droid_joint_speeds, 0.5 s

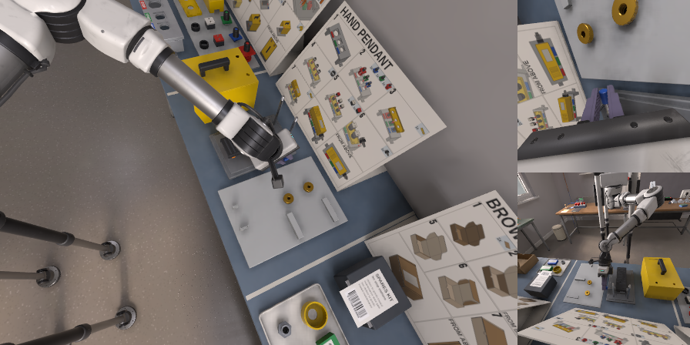R joints -48 102 113 103 119 49 17, 862 15 49, 56 2 -83, -83 -2 -56, 14. Torso joints 641. Base. Camera 586 -208 652, 28 32 -91, 90 -41 14

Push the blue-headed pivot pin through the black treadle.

[-0.09, 0.01, 0.01, 0.00, -0.03, -0.06, 0.09, 1.00, 0.000, 0.000, 0.000, 0.000]
